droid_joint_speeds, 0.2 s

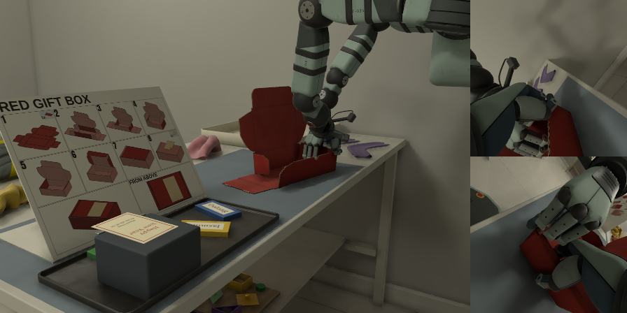R joints 101 18 25 91 1 -15 -99, 459 -118 800, -1 -17 -98, 5 98 -17, 25, tips 13 21 104, 17 60 105, 4 58 106, -11 58 102. L joints 98 -10 13 91 -41 8 -83, 405 -98 829, 10 -29 -95, 2 96 -29, 0, tips 29 -55 86, 17 -35 53, 4 -34 54, -9 -32 49. Torso joints 784. Base. Camera -48 1101 1123, 54 -81 -23, -83 -56 1

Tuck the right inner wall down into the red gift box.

[0.00, -0.01, 0.00, 0.02, 0.00, 0.02, 0.01, 0.70, 0.000, 0.000, 0.000, 0.000, 0.000, 0.000, 0.000, 0.000, 0.000, 0.000, 0.000, 0.000, 0.00, 0.00, 0.00, 0.00, 0.00, 0.00, 0.00, 1.00, 0.000, 0.000, 0.000, 0.000, 0.000, 0.000, 0.000, 0.000, 0.000, 0.000, 0.000, 0.000, 0.000, 0.000, 0.000, 0.00]
